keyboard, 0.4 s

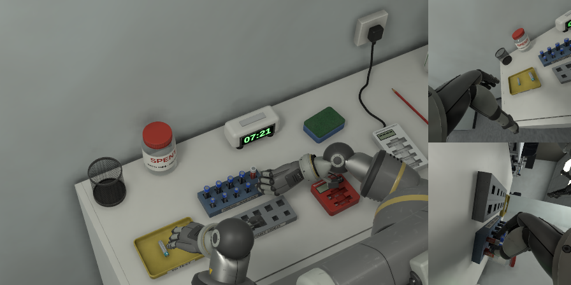R 102 1428 992, -66 55 50, -62 -4 -78, 10, tips 14 23 105, 13 55 105, 6 37 60, -9 34 53, -19 34 48. L -43 1260 705, 0 100 0, 75 0 -66, 81, tips 13 10 103, 18 -89 104, 3 -89 105, -11 -90 102, -24 -88 86. Camera 1472, -1 79 61, 100 1 0

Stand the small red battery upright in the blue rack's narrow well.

R> r2 thumb -1 1 0 middle -1 0 0 ring 0 0 1 little 1 0 1
